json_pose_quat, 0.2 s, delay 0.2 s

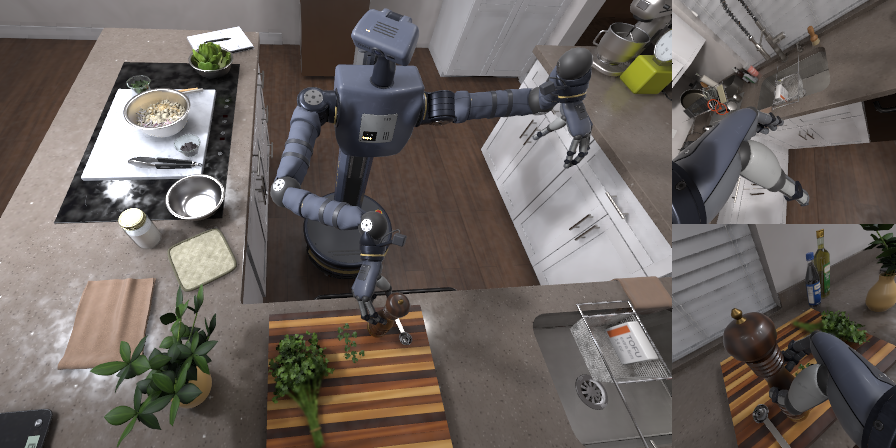R 764 -77 174, 59 50 -63, 64 -76 0, 30, tips 15 23 124, 24 66 125, 6 68 125, -10 43 56, -22 41 51. L 380 440 345, 0 0 -100, -91 -42 0, 96, tips 15 12 123, 21 -106 124, 4 -106 125, -13 -107 122, -28 -104 102. Camera 984 -280 965, -52 11 -85, 9 99 7
{"right": {"position": [0.764, -0.077, 0.174], "rotation": [0.149, -0.848, -0.310, -0.404], "gripper": 0.030, "thumb": [0.015, 0.023, 0.124], "index": [0.024, 0.066, 0.125], "middle": [0.006, 0.068, 0.125], "ring": [-0.010, 0.043, 0.056], "little": [-0.022, 0.041, 0.051]}, "left": {"position": [0.380, 0.440, 0.345], "rotation": [0.002, 0.843, -0.537, -0.001], "gripper": 0.096, "thumb": [0.015, 0.012, 0.123], "index": [0.021, -0.106, 0.124], "middle": [0.004, -0.106, 0.125], "ring": [-0.013, -0.107, 0.122], "little": [-0.028, -0.104, 0.102]}}

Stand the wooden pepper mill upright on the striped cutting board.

{"right": {"position": [0.764, -0.078, 0.165], "rotation": [0.149, -0.847, -0.309, -0.405], "gripper": 0.015, "thumb": [0.020, 0.057, 0.112], "index": [0.021, 0.047, 0.119], "middle": [0.005, 0.053, 0.118], "ring": [-0.010, 0.043, 0.055], "little": [-0.021, 0.041, 0.052]}}
